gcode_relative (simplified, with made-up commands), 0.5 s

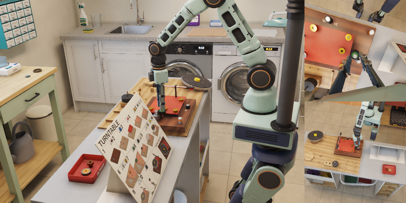R 483 4 130, -1 0 -100, -64 77 1, 32. Base. Camera -154 1291 803, 43 -80 -42, -89 -45 -6

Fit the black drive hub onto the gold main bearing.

G91 G1 X71.9 Y-39.8 Z27.4 A1.6 B-3.4 C-9.7 S24.0
